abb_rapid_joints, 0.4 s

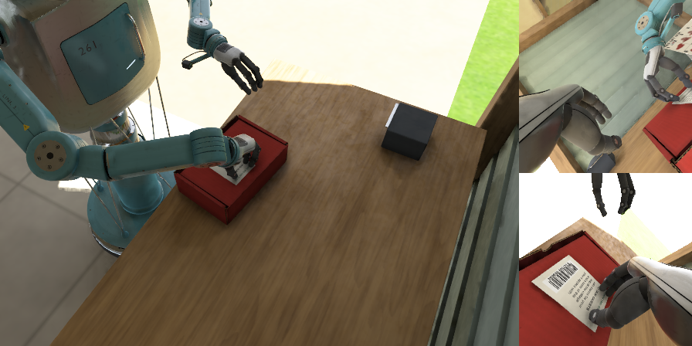R joints 66 12 -63 65 82 -66 -49, 530 10 875, 1 2 -100, 3 100 2, 36, tips 15 22 124, 21 72 125, 4 73 126. L joints -10 44 -28 137 -49 -40 72, 428 192 945, 75 -9 -65, -64 15 -76, 34, tips 15 -23 124, 21 -71 125, 4 -71 125. Torso joints 313. Base. Camera 918 -448 1689, -34 47 -81, 81 58 0
T_ROB_R: MoveAbsJ [66.1,12.2,-63.3,65.5,82.1,-66.0,-48.5], vmax, fine, tool0;
T_ROB_R: g_MoveTo 35.8;
T_ROB_R: Set_thumb [15.0,21.6,124.5];
T_ROB_R: Set_index [21.3,72.0,125.3];
T_ROB_R: Set_middle [4.1,72.7,125.6];
T_ROB_L: MoveAbsJ [-9.9,44.2,-28.3,136.9,-49.4,-39.7,72.1], vmax, fine, tool0;
T_ROB_L: g_MoveTo 33.9;
T_ROB_L: Set_thumb [15.1,-22.6,124.5];
T_ROB_L: Set_index [21.0,-71.5,125.1];
T_ROB_L: Set_middle [3.7,-71.5,125.4];
Set_torso [313.1];
Set_base [0.0,0.0,0.0];

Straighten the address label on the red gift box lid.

T_ROB_R: MoveAbsJ [65.3,12.3,-63.3,64.7,82.3,-65.5,-49.5], vmax, fine, tool0;
T_ROB_R: g_MoveTo 38.3;
T_ROB_R: Set_thumb [15.9,19.6,124.9];
T_ROB_R: Set_index [21.3,72.2,125.4];
T_ROB_R: Set_middle [4.7,72.9,125.5];
T_ROB_L: MoveAbsJ [-14.7,51.5,-15.6,132.3,-48.8,-29.1,86.8], vmax, fine, tool0;
T_ROB_L: g_MoveTo 34.0;
Set_base [0.1,0.0,0.0];
